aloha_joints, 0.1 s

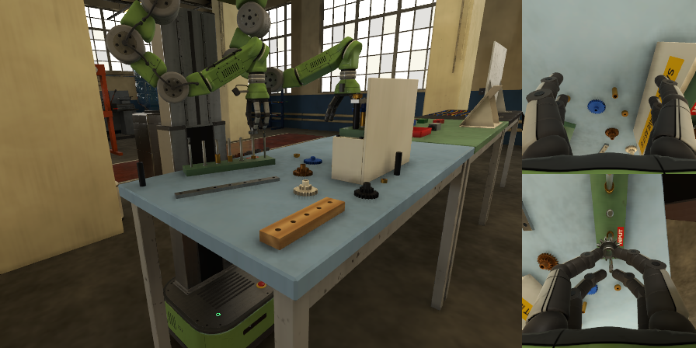R joints -63 -41 72 87 105 165 9, 217 65 1006, 0 0 -100, -93 37 0, 14, tips 18 -15 147, 18 15 147, -18 12 146, -18 -12 146. L joints 28 -29 80 64 116 152 -91, 405 368 1012, 0 0 -100, 100 1 0, 126, tips 18 74 147, 18 -74 147, -18 -74 147, -18 74 147. Torso joints 810. Base. Camera 965 -683 1118, -68 68 -27, 72 70 -3
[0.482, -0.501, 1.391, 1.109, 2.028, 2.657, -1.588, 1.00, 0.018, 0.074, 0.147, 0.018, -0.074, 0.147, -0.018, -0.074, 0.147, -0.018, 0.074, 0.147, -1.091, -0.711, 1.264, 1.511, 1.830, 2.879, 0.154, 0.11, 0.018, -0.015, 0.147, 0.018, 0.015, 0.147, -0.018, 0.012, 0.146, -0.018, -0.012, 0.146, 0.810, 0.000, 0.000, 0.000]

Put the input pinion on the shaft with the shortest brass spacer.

[0.482, -0.499, 1.381, 1.114, 2.032, 2.651, -1.584, 1.00, 0.018, 0.074, 0.147, 0.018, -0.074, 0.147, -0.018, -0.074, 0.147, -0.018, 0.074, 0.147, -1.104, -0.702, 1.231, 1.529, 1.856, 2.851, 0.192, 0.00, 0.018, -0.013, 0.146, 0.018, 0.011, 0.146, -0.018, 0.012, 0.146, -0.018, -0.011, 0.146, 0.812, 0.000, 0.000, 0.000]
